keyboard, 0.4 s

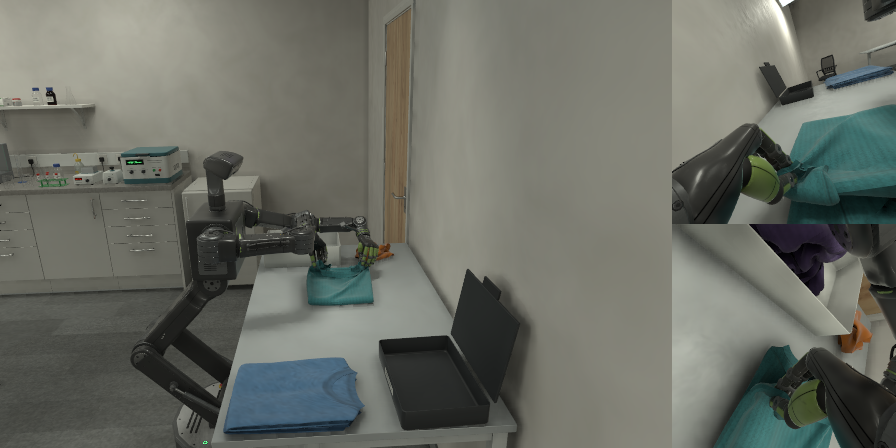R -102 775 1886, 18 87 -46, 25 41 88, 0, tips 20 32 124, 22 49 125, 5 46 125, -13 47 122, -28 49 109. L 109 773 1888, -14 86 -48, -45 38 81, 0, tips 17 -32 124, 22 -48 125, 5 -46 125, -13 -47 122, -27 -49 110. Base. Camera 852, -1 30 95, 100 2 0

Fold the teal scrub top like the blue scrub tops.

R> a1 f23 w29 k5 x1 L> d1 f24 w29 k5 e1
